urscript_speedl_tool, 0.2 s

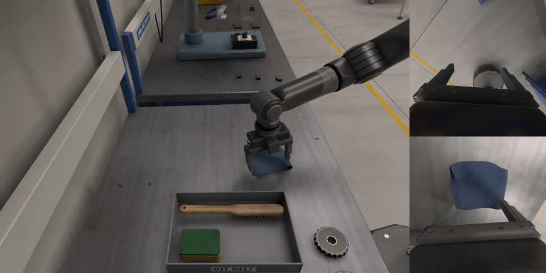R 164 608 592, 13 99 3, 97 -13 22, 108. L 596 553 -88, 0 100 0, -69 0 72, 110. Camera 1547, -3 65 76, 100 5 0

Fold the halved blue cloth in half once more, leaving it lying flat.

speedl(in_tool([0.000, -0.004, 0.058, 0.06, 0.02, 0.00]), a=5) # right
rq_move(4) # right
speedl(in_tool([0.000, 0.000, 0.000, 0.00, 0.00, 0.00]), a=5) # left
rq_move(0) # left
